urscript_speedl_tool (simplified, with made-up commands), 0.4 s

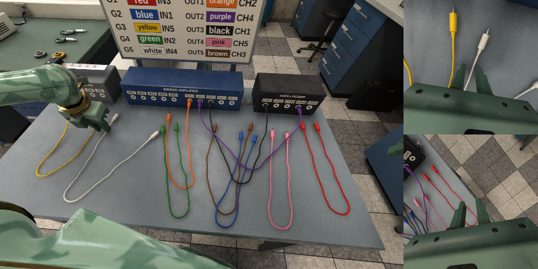R 428 319 185, 18 94 29, 85 0 -53, 23. L -332 452 365, 2 99 17, 99 0 -12, 23. Base. Head 19 53. Camera 472, 0 80 60, 100 0 0

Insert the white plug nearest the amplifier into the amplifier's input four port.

right: speedl(in_tool([0.000, 0.000, 0.000, 0.00, 0.00, 0.00]), a=5)
right: rq_move(203)
left: speedl(in_tool([0.004, 0.043, -0.120, -0.03, 0.09, 0.22]), a=5)
left: rq_move(202)
set_base([0.000, 0.000, 0.000])
set_head([0.00, 0.00])
